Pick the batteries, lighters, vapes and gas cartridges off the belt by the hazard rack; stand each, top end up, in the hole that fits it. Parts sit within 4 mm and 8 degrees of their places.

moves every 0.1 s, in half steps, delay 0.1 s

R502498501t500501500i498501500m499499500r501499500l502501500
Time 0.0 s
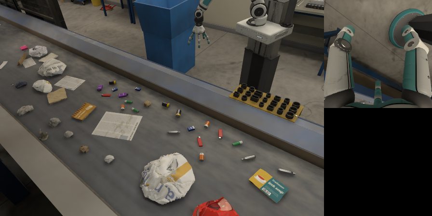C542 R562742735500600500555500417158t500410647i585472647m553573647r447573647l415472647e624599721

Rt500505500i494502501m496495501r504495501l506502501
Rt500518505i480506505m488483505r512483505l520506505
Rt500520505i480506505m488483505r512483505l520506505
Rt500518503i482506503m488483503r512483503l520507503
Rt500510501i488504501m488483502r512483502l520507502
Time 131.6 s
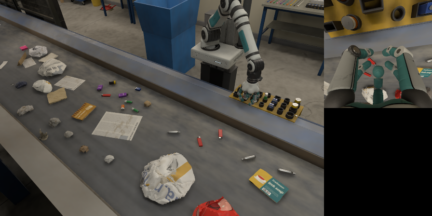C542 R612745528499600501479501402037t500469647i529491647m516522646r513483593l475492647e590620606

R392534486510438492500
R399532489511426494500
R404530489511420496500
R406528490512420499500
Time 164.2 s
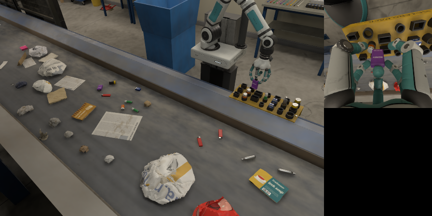C542 R638731564487598489479486403050t500449646i548484647m515521649r513483593l473491649e597607634

R515520500
R503520499
R498512499
hold
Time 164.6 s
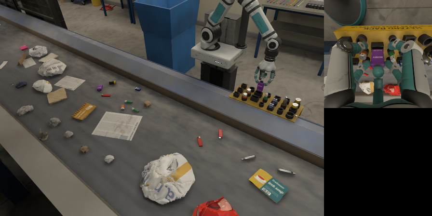C542 R648736565488598486493485401050t500449646i548484647m515521649r513483593l473491649e601609631

hold
hold
hold
R497500501
R495500502
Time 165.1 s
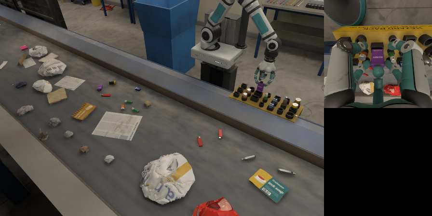C542 R648737564488598486493485401050t500449646i548484647m515521649r513483593l473491649e602609631

hold
hold
hold
hold
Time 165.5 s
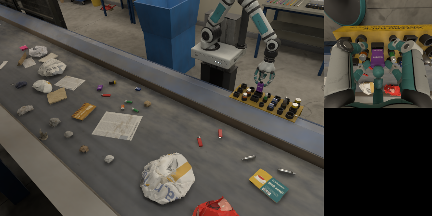C542 R647737564488598486493485401050t500449646i548484647m515521649r513483593l473491649e601609631

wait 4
R497504501497498501500
R497508501497498503500
R497506503
R497504501
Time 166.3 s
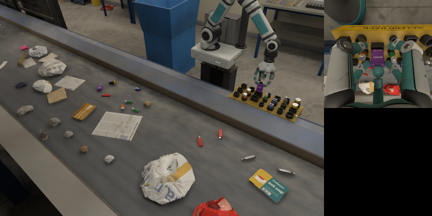C542 R647738564488598484494484402050t500449646i548484647m515521649r513483593l473491649e602610630

R497506501
R497512501
R497518501
R497522501
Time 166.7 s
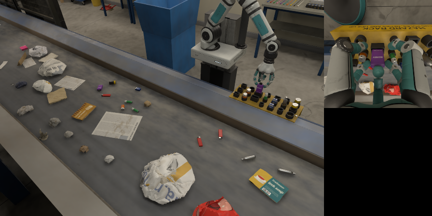C542 R647740564487598484494483402050t500449646i548484647m515521649r513483593l473491649e603610630

R499524502
R499524502
R499518502
R497510501
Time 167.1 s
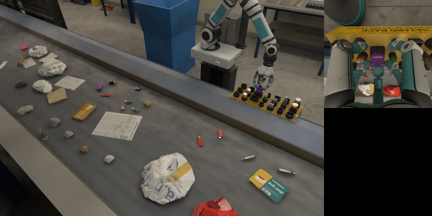C542 R647746564487598484494483402050t500449646i548484647m515521649r513483593l473491649e605612627

hold
hold
hold
Rt500514501i492503501m504506500l496499500
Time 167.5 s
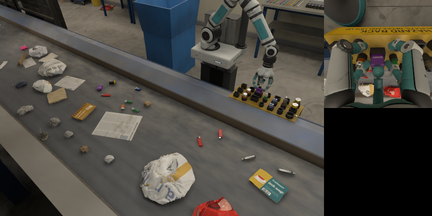C542 R647747564487598484494483402050t500449646i548484647m515521649r513483593l473491649e606613626

Rl494498500
Rt500515500i491503501m505506500
Rt500510500i490503500m502502499l498499499
Ri490503499m500500498
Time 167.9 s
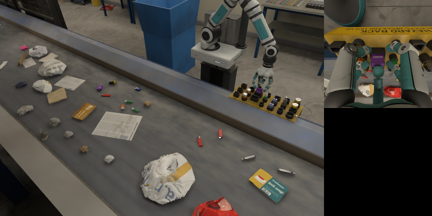C542 R647747564487598484494483402044t500463647i541487648m519526649r513483593l469490649e606613626

Rt500503500i491503499l501500498
hold
hold
hold
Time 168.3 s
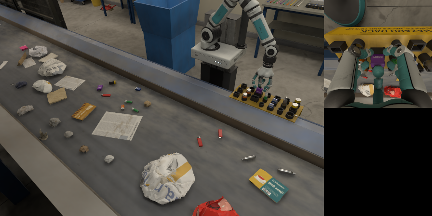C542 R647747564487598484494483402040t500469647i531490647m519526647r513483593l469490647e606613626

R497474501
R497448501
R495436502
R490442498501502498500
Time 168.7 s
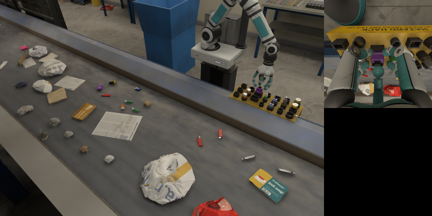C542 R647742564487598484494483402040t500469647i529491647m519526647r513483593l469490647e603611629

R475458488503506497500
R457478478507512494500
R425498462512520488500
R396514448516526483500
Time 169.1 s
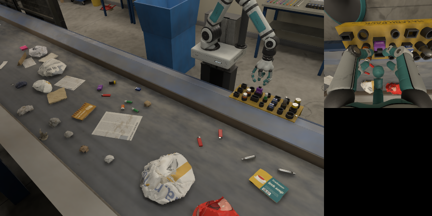C542 R643733563489598486491485402040t500469647i529491647m519526647r513483593l469490647e597608632

R383528443518530480500
R382534444519530478500
R382538446517530477500
R383538449513530475500
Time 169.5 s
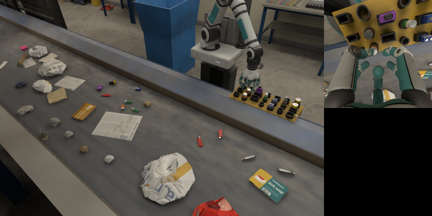C542 R622737552501600500470500405040t500469647i529491647m519526647r513483593l469490647e589610623

R381540453511530476500
R381540453511528476500
R382540455511528476500
R381540457509528476500
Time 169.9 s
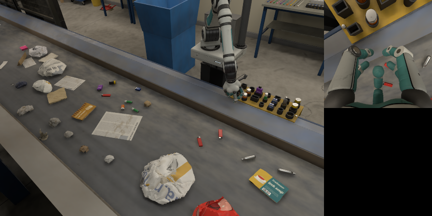C542 R597746541520598508451518414040t500469647i529491647m519526647r513483593l469490647e577616608

R380540459505528474500
R381540461503530473500
R380540463503530475500
R380540465503528475500
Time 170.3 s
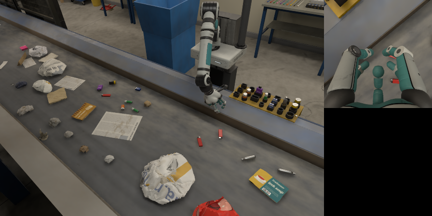C542 R568756530544589507439536430040t500469647i529491647m519526647r513483593l469490647e559629596

R379540467501528474500
R378542469499528473500
R379542471497528472500
R383540473496528474500
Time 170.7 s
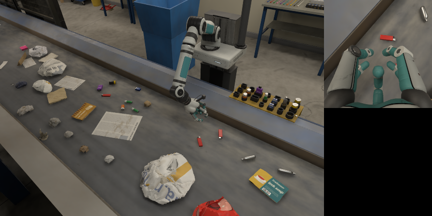C542 R545764522560580499434548442040t500469647i529491647m519526647r513483593l469490647e539647590

R396536477497526479500
R413530483495522482500
R437522489496516489500
R457514494496510494500
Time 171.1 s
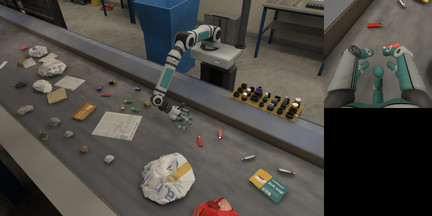C542 R520773516573567483434561455040t500469647i529491647m519526647r513483593l469490647e523668590

R479506497
hold
hold
R501496503500502500500
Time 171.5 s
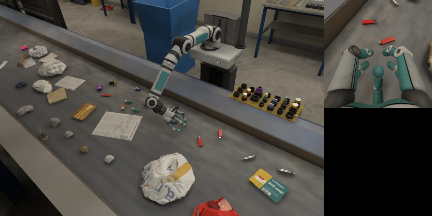C542 R514775514574564479434562457040t500469647i529491647m519526647r513483593l469490647e520674591

hold
hold
B500496500
R501498503 B500490500
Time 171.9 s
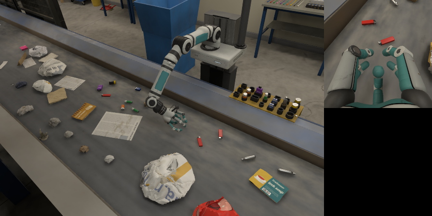C542 R514775514574564479434562458040t500469647i529491647m519526647r513483593l469490647e520674591

B500482500
B501475500
B501468501
B501462501
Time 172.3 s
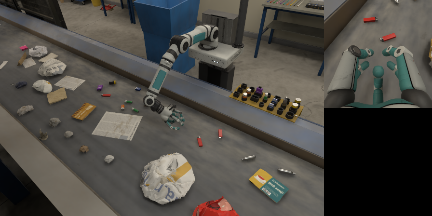C542 R510775518574564479434562458040t500469647i529491647m519526647r513483593l469490647e514674596

B501456501
B501450501
B501444501
B501440500
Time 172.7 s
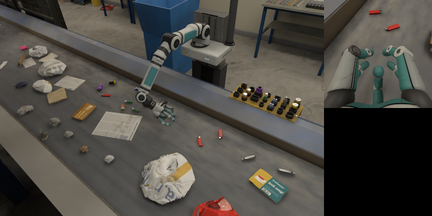C542 R494775530574564479434562458040t500469647i529491647m519526647r513483593l469490647e500674607

B501437500
B501433501
B501431501
B501429501
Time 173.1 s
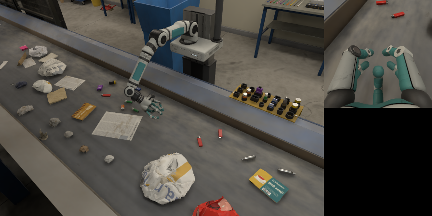C542 R473775547574564479434562458040t500469647i529491647m519526647r513483593l469490647e479674625

B501428501
B502428501
B502428501
B501429501
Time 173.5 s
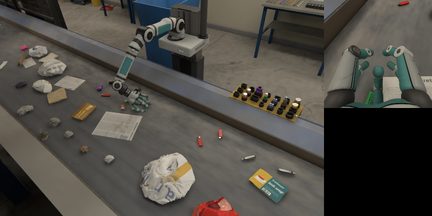C542 R449775567574564479434562457040t500469647i529491647m519526647r513483593l469490647e455674644

B501432501
B501435501
B501438501
B501442501
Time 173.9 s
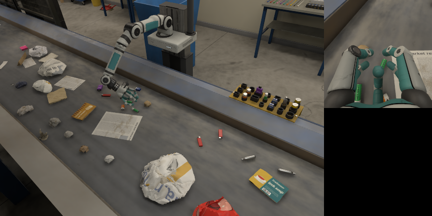C542 R429775583574564479434562457040t500469647i529491647m519526647r513483593l469490647e432674662

B501447500
B501452500
B501458501
B501464501
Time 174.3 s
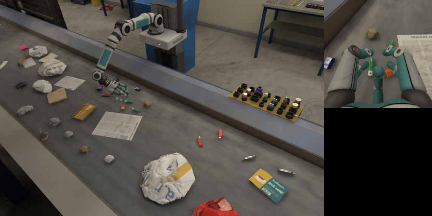C542 R408775600574564479434562457040t500469647i529491647m519526647r513483593l469490647e413674677

B500471500
B500478500
B500485500
B500492500
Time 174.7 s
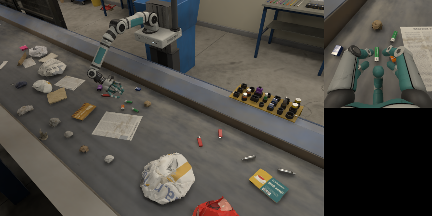C542 R398775608574564479434562457040t500469647i529491647m519526647r513483593l469490647e403674685

hold
hold
hold
hold
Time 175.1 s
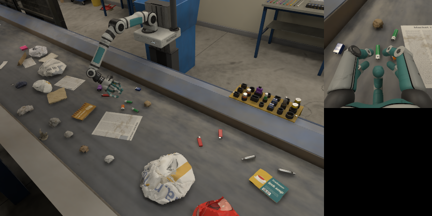C542 R397775609574564480434562457040t500469647i529491647m519526647r513483593l469490647e402674686

hold
Rm494492500l509503500
hold
Rm495493499
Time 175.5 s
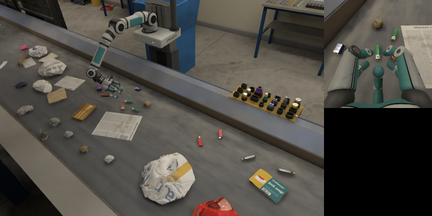C542 R397775609574564480434562457039t500469647i529491647m518525647r513483593l471490647e402674686

hold
hold
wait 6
R502496505
hold
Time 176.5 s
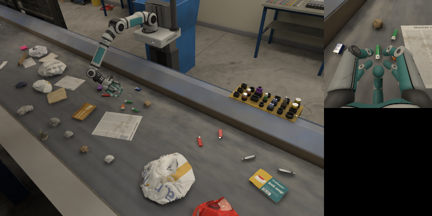C542 R397775609574564480434562457033t500469647i529491647m513518647r513483593l478493647e402674686

hold
hold
R513512499
R526526496
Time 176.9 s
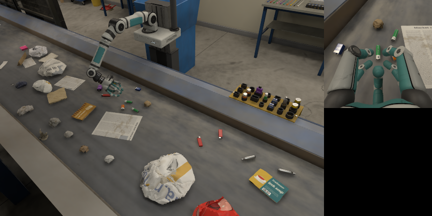C542 R397775609574564480434562457033t500469647i529491647m513518647r513483593l478493647e402673686

R536540494
R538544493500502500500
R531546494
R519542498
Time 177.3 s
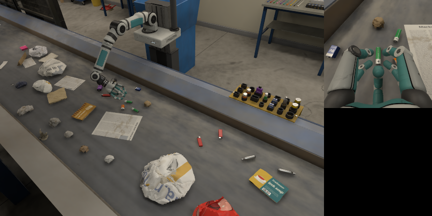C542 R403781608574564480434562457033t500469647i529491647m513518647r513483593l478493647e404677684

R511538500
R504530502
R501520503
R499510502
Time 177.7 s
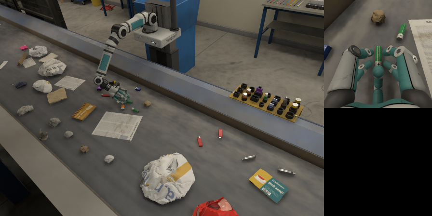C542 R407791607574564479434562458033t500469647i529491647m513518647r513483593l478493647e405684682

R498504504
hold
Rl500501500
hold
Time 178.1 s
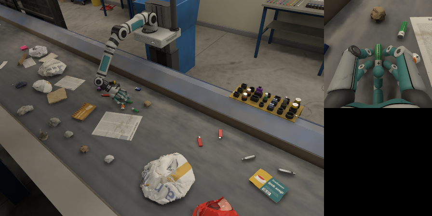C542 R406793607574564479434562458033t500469647i529491647m513518647r513483593l479492647e405685682

Rm496495500l506503500
hold
Rm496495500l506502500
Rm495494499l508502499
Rm495493498l509503498
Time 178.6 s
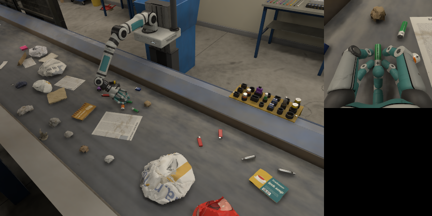C542 R406793607574564479434562458030t500469647i529491647m510514647r513483593l484495647e405685682

Rm494493498l510503497
Rm493492496l510504495
Rl509505495
hold
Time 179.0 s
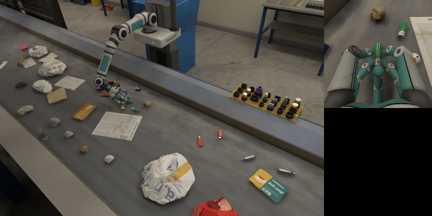C542 R406793607574564479434562458029t500469647i529491647m510512649r513483593l487494648e405685682

Rl508506495
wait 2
R501480503
R501458503
R499432502
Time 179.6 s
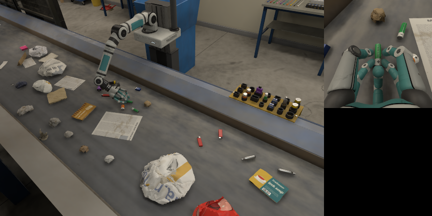C542 R406791607574564479434562458029t500469647i529491647m510512649r513483593l487494648e405684682

R501418503
R501424503
R501442503
R498468504
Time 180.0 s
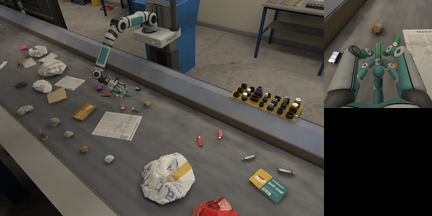C542 R407776607573564479434562458029t500469647i529491647m510512649r513483593l487494648e406671684

hold
hold
hold
R521490503500486504500
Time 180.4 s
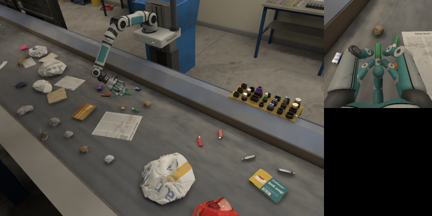C542 R406773607574564479434562458029t500469647i529491647m510512649r513483593l487494648e406668684

R543482502501470512500
R566472499503454523500
R581468501502442529500
R593462503497434536500
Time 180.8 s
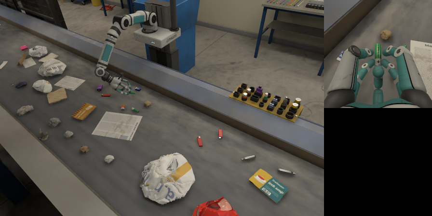C542 R417770607568573498440555442029t500469647i529491647m510512649r513483593l487494648e413665681

R599462503492430538500
R602458507487430538500
R601460509483430536500
R603460510479428532500
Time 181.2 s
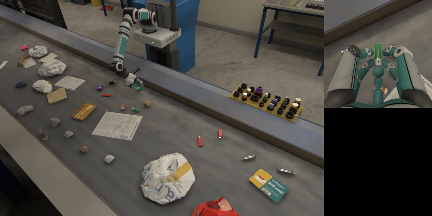C542 R438762608539590521465536413029t500469647i529491647m510512649r513483593l487494648e433652678

R602460511474428528500
R601460515471430526500
R600460517468430523500
R602462518467426514500
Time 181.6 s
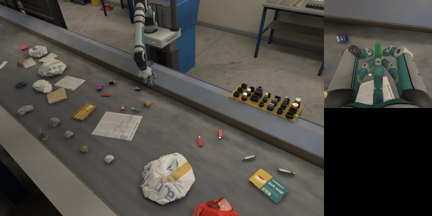C542 R459755610508599514511513401029t500469647i529491647m510512649r513483593l487494648e453636684

R604460519470424508500
R605460519477424503500
R607458520485422500500
R607460520488420497500
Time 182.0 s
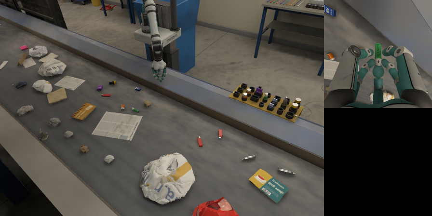C542 R482747613500600496563496423029t500469647i529491647m510512649r513483593l487494648e466624695

R609460521487420494500
R608458523488420492500
R606458524490420493500
R604460523491420491500
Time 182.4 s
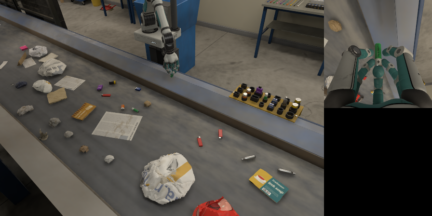C542 R506738617509599489596489473029t500469647i529491647m510512649r513483593l487494648e473619703

R602460522492422488500
R591462522496430489500
R575468519498440490500
R555478514499456493500
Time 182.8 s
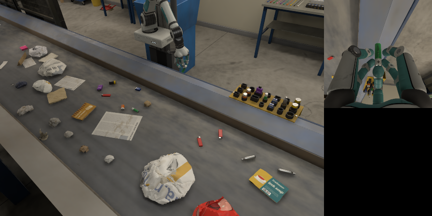C542 R527730621520598493594482528029t500469647i529491647m510512649r513483593l487494648e477618707

R535486509500470496500
R517490506
R503494503499496497500
hold
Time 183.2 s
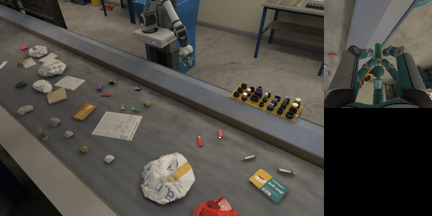C542 R534728623524597497587480545029t500469647i529491647m510512649r513483593l487494648e480619706

hold
R499498502
hold
B500501500
B500505500
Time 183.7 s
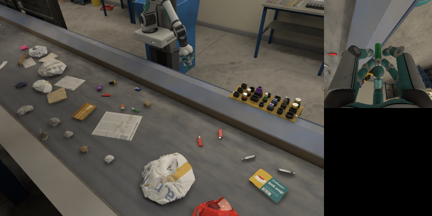C542 R534728623525597496587480545029t500469647i529491647m510512649r513483593l487494648e479618706

B500511500
B500516500
B500522499
B500527499
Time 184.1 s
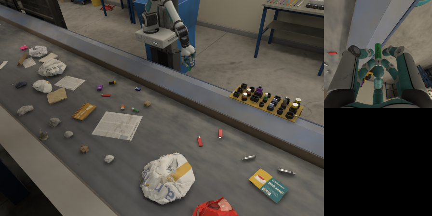C542 R538728619525597496587480545029t500469647i529491647m510512649r513483593l487494648e483619704

B500532500
B500536500
B500540499
B500544499
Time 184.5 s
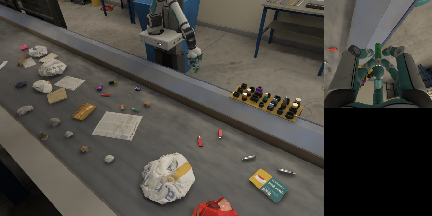C542 R549728610525597496587480545029t500469647i529491647m510512649r513483593l487494648e493619695

B500548499
B500551499
B500554499
B500555499
